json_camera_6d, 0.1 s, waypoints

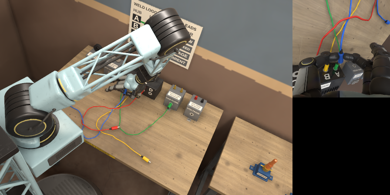R -125 -25 1466, -52 38 77, -83 -46 -33, 9, tips 0 -18 157, 30 94 177, 0 14 159, -30 97 175. Base. Camera 1227, 13 -62 -77
{"arm": {"position": [-0.125, -0.025, 1.466], "rotation": [-0.226, 0.804, -0.550, -0.826, -0.457, -0.329], "gripper": 0.009, "thumb": [0.000, -0.018, 0.157], "index": [0.030, 0.094, 0.177], "middle": [0.000, 0.014, 0.159], "ring": [-0.030, 0.097, 0.175]}, "base": [0.000, 0.000, 0.000]}

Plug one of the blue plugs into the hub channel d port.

{"arm": {"position": [-0.096, -0.020, 1.468], "rotation": [-0.314, 0.781, -0.540, -0.790, -0.530, -0.308], "gripper": 0.000, "thumb": [0.000, -0.002, 0.147], "index": [0.030, 0.095, 0.176], "middle": [0.000, -0.013, 0.141], "ring": [-0.030, 0.095, 0.177]}, "base": [0.000, 0.000, 0.000]}
